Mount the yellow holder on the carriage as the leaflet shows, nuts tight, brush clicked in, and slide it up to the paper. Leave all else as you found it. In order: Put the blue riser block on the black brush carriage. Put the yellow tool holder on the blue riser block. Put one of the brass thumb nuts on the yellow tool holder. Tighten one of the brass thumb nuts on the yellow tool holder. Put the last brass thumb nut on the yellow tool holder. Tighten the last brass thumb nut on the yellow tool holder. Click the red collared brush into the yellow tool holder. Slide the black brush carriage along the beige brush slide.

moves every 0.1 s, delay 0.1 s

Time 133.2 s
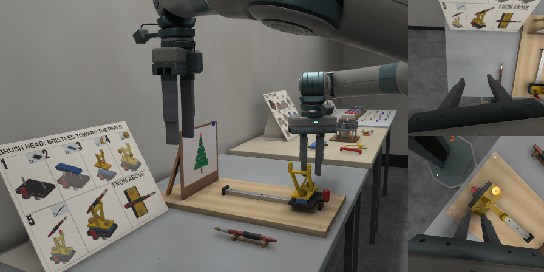C510 R579577519500600500400500496030e617515594 L490535433500600499535501594054e528476357

R525474571 L550564535501506500500e489528517
R527476575 L550564535501506500500e489527521
R527478576 L550565534501506499500
R527479577 L549565534501506499500
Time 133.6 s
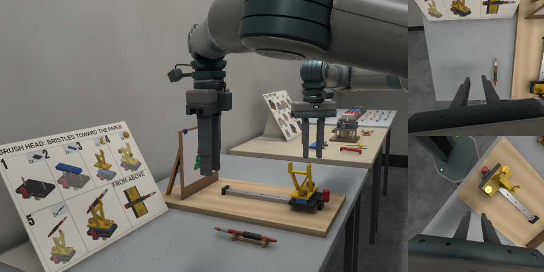C510 R586568539500600499400500496030e641509604 L505555444499600499540501591035e525483361

R527481577 L548563533501506499500
R527481576 L545560531501505500500
R527482574 L538549526501504500500
R525482570 L530537519501503500500
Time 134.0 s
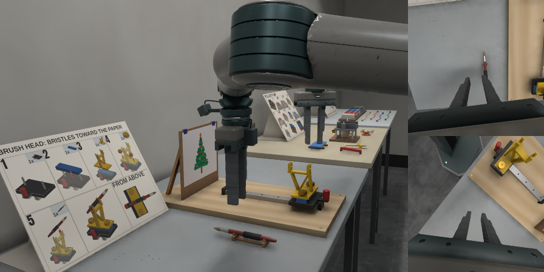C510 R594562563500600499400500496030e667505607 L519575454500600499546501589035e522493370

R521485557 L519522511
R516489543 L510511505
R510493526
hold
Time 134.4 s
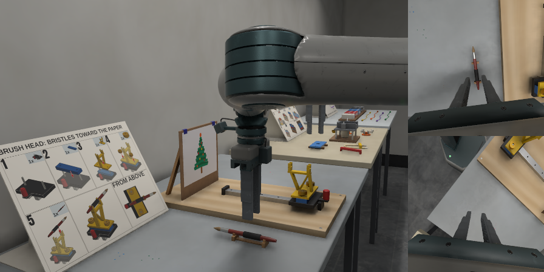C510 R601558583500600499400500496030e682504605 L527585459500600500548500588035e521499376

hold
hold
hold
hold
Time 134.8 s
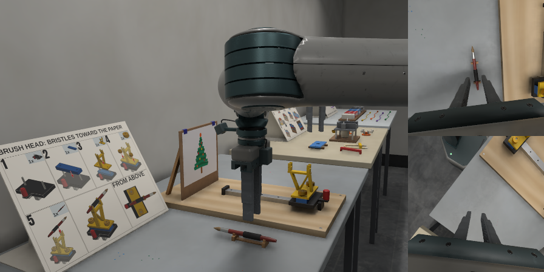C510 R602557587500600500400500496030e684504605 L527585460500600500548500587035e521499376

hold
hold
R500498498
R500498497 L501499498
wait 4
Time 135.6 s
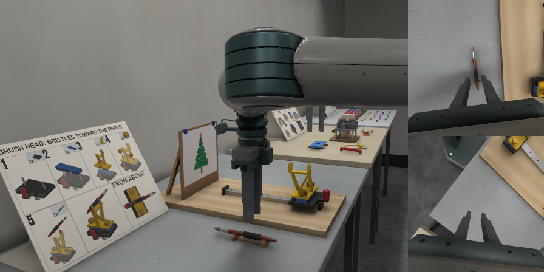C510 R602557586500600500400500496030e684504605 L527585459500600500548500587035e521499376

L501505498500501500500
L501513498500502500500e500505503
Re498499499 L501521498
L500526498
L500526499500501500500
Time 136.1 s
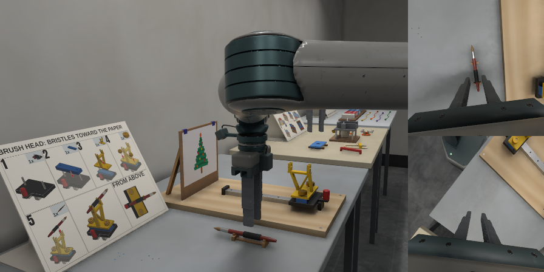C510 R602557586500600500400500496030e684504605 L527589459500600500550500587035e521500376

L501527498
L501521499
L501515499
hold
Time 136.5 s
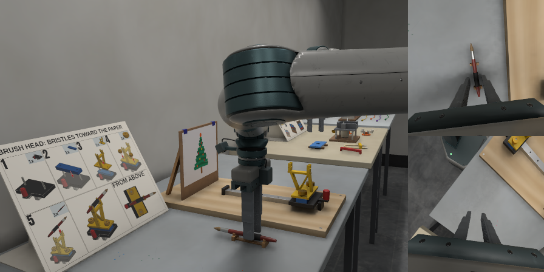C510 R602557586500600500400500496030e684503605 L527597459500600500550500586035e521504378

hold
hold
hold
L501500499500500500465
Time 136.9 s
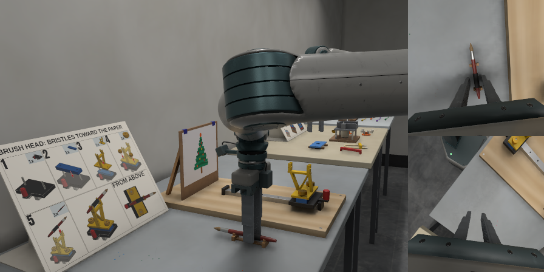C510 R602557586500600500400500496030e684503605 L527599459500600500550500586035e521506378

hold
hold
L500499498
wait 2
L500487498
L501475500
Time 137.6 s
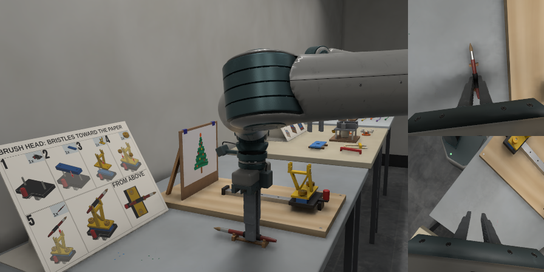C510 R602557586500600500400500496030e684503605 L527599459500600500550500586013e521506378

L506462507
L514457517
L524453529
L532451539
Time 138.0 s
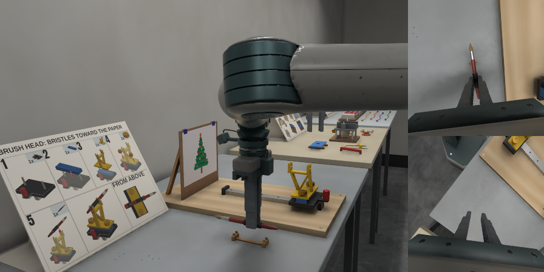C510 R602557586500600500400500496030e684503605 L529590461500600500550500586013e521501379

L538451546
L541452550
L543454551e509471559
L543455551e512471559
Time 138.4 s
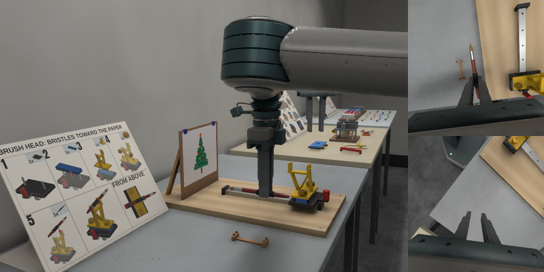C510 R602557586500600500400500496030e684503605 L539575474500600500550500586013e521493393

L542458550e515471558
L540461547e516476554
L533468539
L525476528
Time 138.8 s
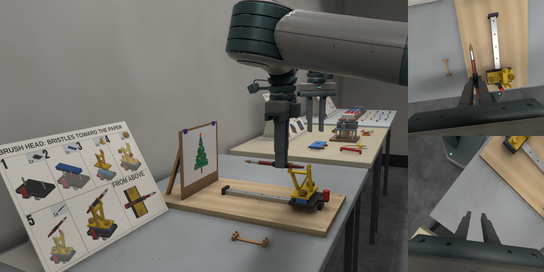C510 R602557586500600500400500496030e684503605 L552562491500600500550501586013e525483410

L515485517
hold
L503496502
hold
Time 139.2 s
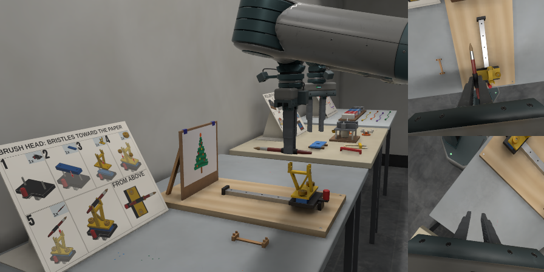C510 R602557586500600500400500496030e684503605 L558556498500600500550500586013e528480419

hold
hold
hold
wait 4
L505504504
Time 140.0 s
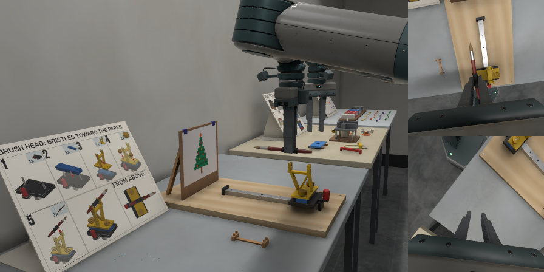C510 R602557586500600500400500496030e684503605 L558556498500600500550500586013e529480419

L511509510
L518514517
L523516522
L523516522
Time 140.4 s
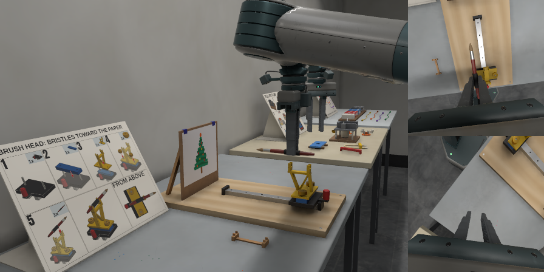C510 R602557586500600500400500496030e684503605 L562558502500600500550500586013e529481422

L520515519
L514513512
L508511506
L503509501
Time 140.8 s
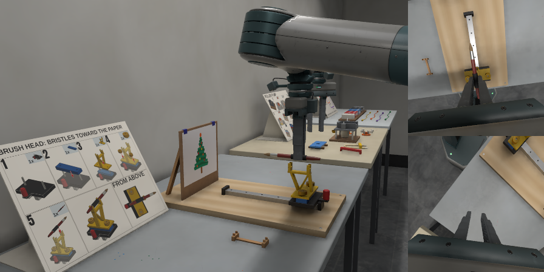C510 R602557586500600500400500496030e684503605 L568563508500600500550500586013e532484430

L501507500
L501507499
L501507499
L501508499
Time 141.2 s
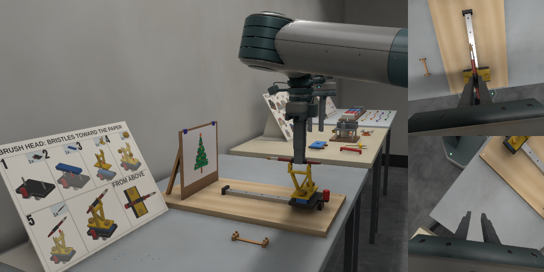C510 R602557586500600500400500496030e684503605 L568566508500600500550500586013e532486431

L501509499
L501509499
L501509498
L501509498
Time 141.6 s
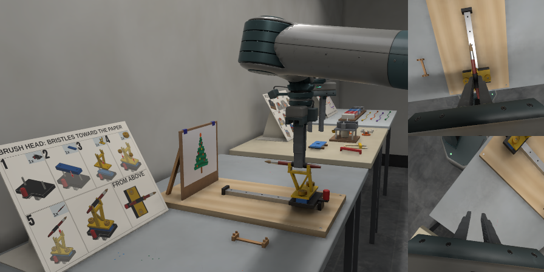C510 R602557586500600500400500496030e684503605 L568569508500600500550500586013e532488432

L501510498
hold
hold
hold
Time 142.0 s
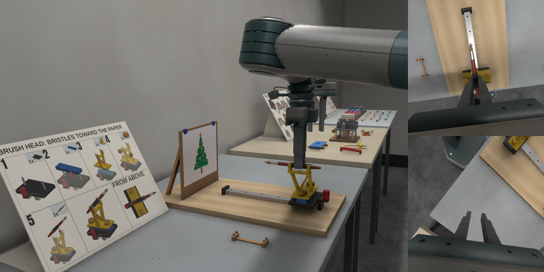C510 R602557586500600500400500496030e684503605 L568569508500600500550500586013e532489432

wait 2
L501505498e501500502
L501500498
L501498498
L501496498
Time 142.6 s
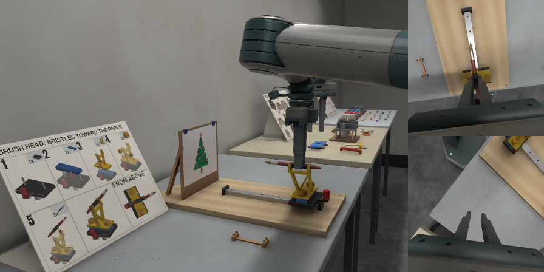C510 R602557586500600500400500496030e684503605 L568569508500600500550500586013e532488432

hold
hold
hold
L500496498500500500523
hold
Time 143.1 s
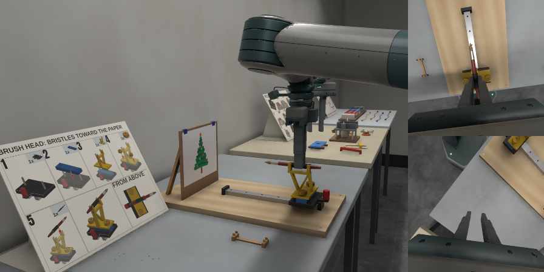C510 R602557586500600500400500496030e684503605 L568569508500600500550500586013e532487432

hold
L501499499
L507502496
L517507490
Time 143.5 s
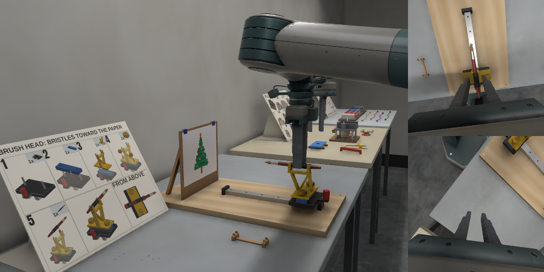C510 R602557586500600500400500496030e684503605 L568568508500600500550500586036e532487432

L528514484
L535520480
L536527479
L533533480
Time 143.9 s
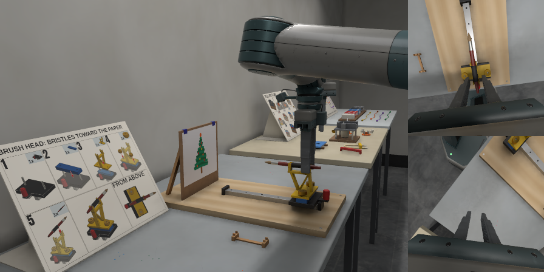C510 R602557586500600500400500496030e684503605 L574572504500600500550500586036e532488432

L526537484
L519536489e501521507
L511529493
L506518496
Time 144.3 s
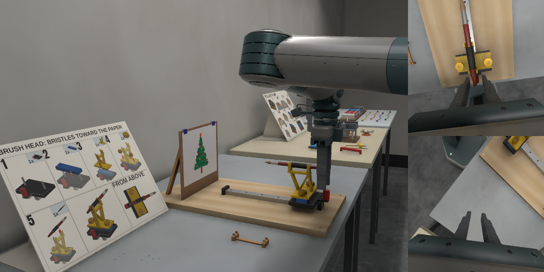C510 R602557586500600500400500496030e684503605 L583583499500600500550500586036e532495434

hold
hold
hold
L501499499500500500464
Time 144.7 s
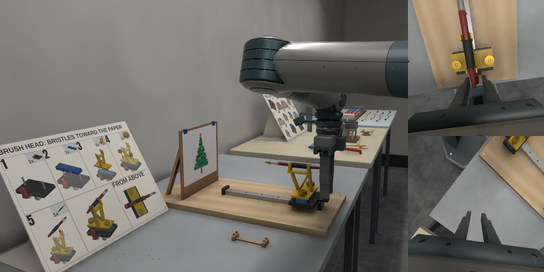C510 R602557586500600500400500496030e684503605 L584588499500600500550500586036e533497435

hold
hold
L500499499
hold
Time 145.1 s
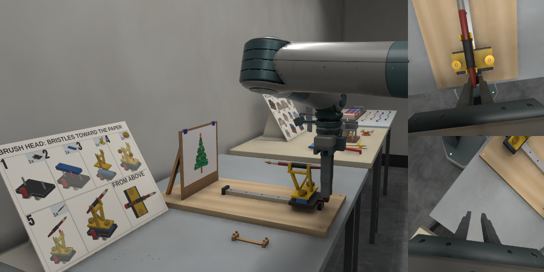C510 R602557586500600500400500496030e684503605 L585588499500600500550500586017e533497435

hold
L490499505
L479499511
L466499518
L458499523
L454499525
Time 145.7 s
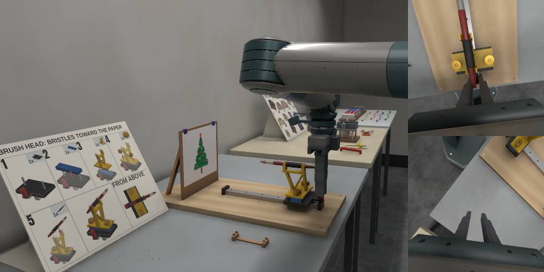C510 R602557586500600500400500496030e684503605 L580588501500600500551500586017e532498434

L452499526
L452499527e502503504
L452499527
L452499527
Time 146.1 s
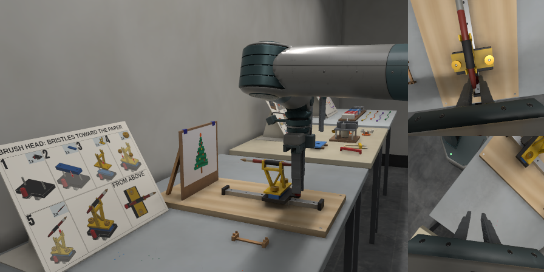C510 R602557586500600500400500496030e684503605 L567588509501600499551500586017e532500434

L452499527
L453499526
L455499525
L462499521
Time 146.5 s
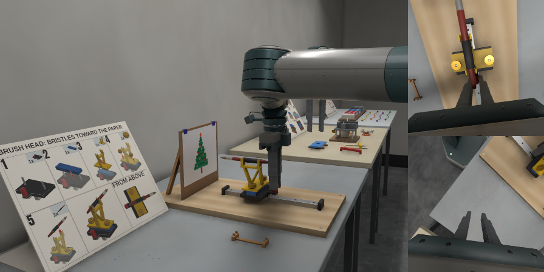C510 R602557586500600500400500496030e684503605 L551588518502600499552500586017e534502437

L470499517
L478499512e506502510
L484499508e505500507
L489499506
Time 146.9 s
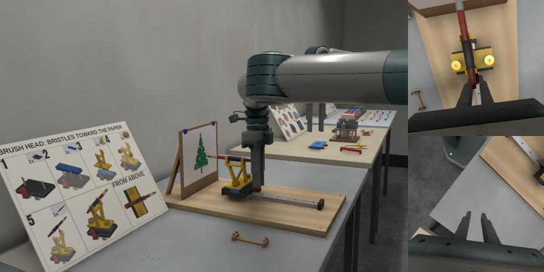C510 R602557586500600500400500496030e684503605 L540588524502600499551500586017e536504441

L492499504
L493499504
L494499503
hold
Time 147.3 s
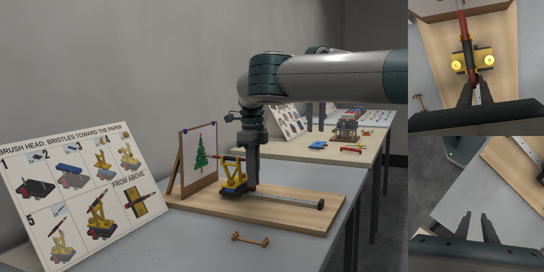C510 R602557586500600500400500496030e684503605 L537588526501600499551500586017e537504443

hold
hold
hold
L497499501501499502519
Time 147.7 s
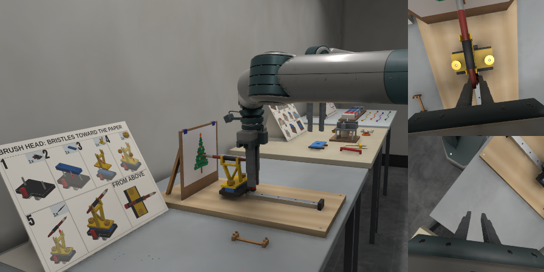C510 R602557586500600500400500496030e684503605 L537588526501600499551500586017e537504443

L498497500
L500487499
L503474498
L503457497
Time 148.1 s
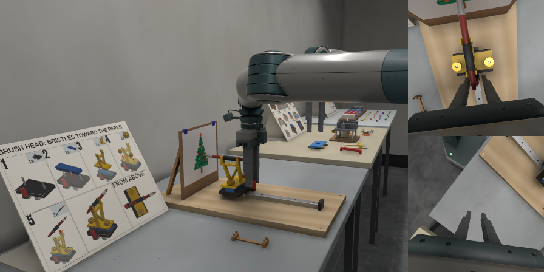C510 R602557586500600500400500496030e684503605 L536586527500600499550500586036e537503443

L502445496e501468498
L501434494e501462495
L501427492500500500506e502456493
L501424484
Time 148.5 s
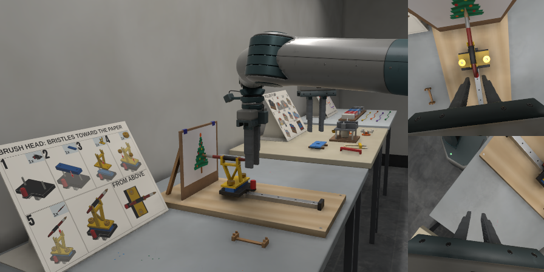C510 R602557586500600500400500496030e684503605 L536569526499600500550500587036e536494441

L500427476500500499506
L499442465
L499462455500500499508
L498488444e481489451
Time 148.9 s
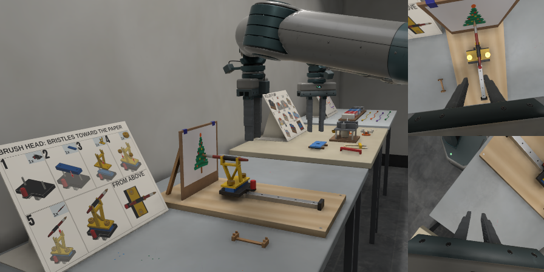C510 R602557586500600500400500496030e684503605 L536548519500600500550500587055e535481434

L498509437500500500505
L498525436
L499534439
L499534454
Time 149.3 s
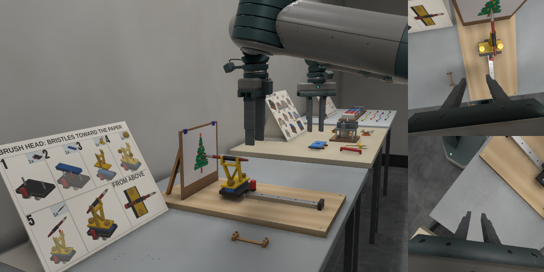C510 R602557586500600500400500496030e684503605 L535551500499600501550500587060e528479417

L500530469
L501521483
hold
hold
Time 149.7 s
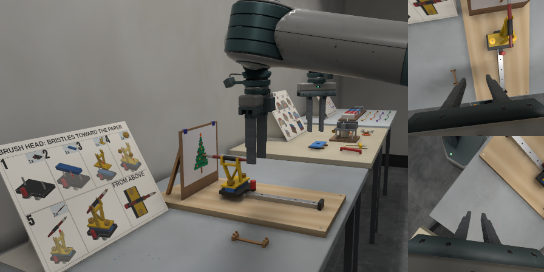C510 R602557586500600500400500496030e684503605 L535560491500600501550500587060e524484406

hold
hold
hold
hold
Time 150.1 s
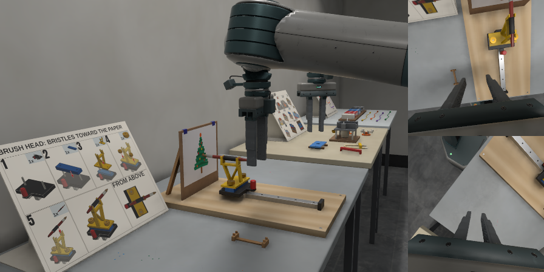C510 R602557586500600500400500496030e684503605 L535560490500600500550500587060e524485406

hold
hold
hold
hold
